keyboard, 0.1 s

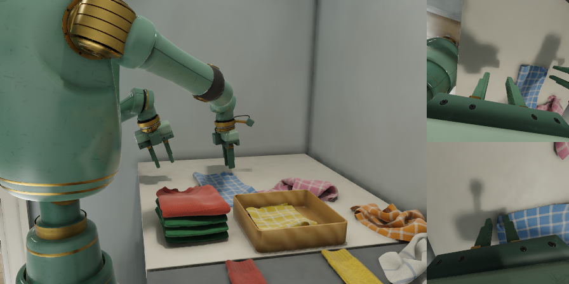R 57 381 1259, 13 99 4, 32 0 -95, 25. L -154 352 1184, 29 94 17, 93 -32 20, 36. Base. Camera 1222, 0 24 97, 100 -1 0

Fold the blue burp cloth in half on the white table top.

R> a9 r4 s2 j1 z19
